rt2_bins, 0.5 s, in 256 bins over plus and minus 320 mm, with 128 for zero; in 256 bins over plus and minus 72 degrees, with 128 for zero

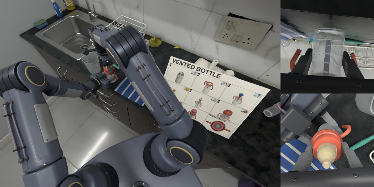R 602 -64 116, 0 0 -100, 100 -2 0, 54. L 603 -65 50, 54 -75 -37, 81 59 0, 56. Base. Head -23 59. Camera 37 -26 715, 47 -20 -86, -39 -92 0

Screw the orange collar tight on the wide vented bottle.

0 128 128 128 128 128 128 150 128 128 128 128 128 128 148 128 128 128 128 128
